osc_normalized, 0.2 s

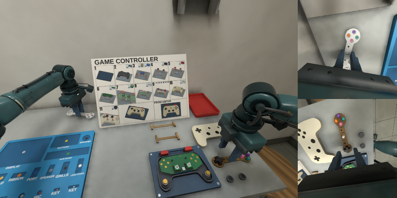R 364 -252 66, 0 0 -100, -99 -16 0, 38. L 606 337 20, 0 0 -100, -98 18 0, 19. Base. Head 0 36. Camera 117 0 449, 81 0 -58, 0 -100 0

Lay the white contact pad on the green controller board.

[0.025, -0.102, -0.006, 0.000, 0.000, 0.000, 0.34, -0.015, 0.003, 0.061, 0.000, 0.000, 0.000, 0.74, 0.000, 0.000, 0.000, 0.000, 0.000]
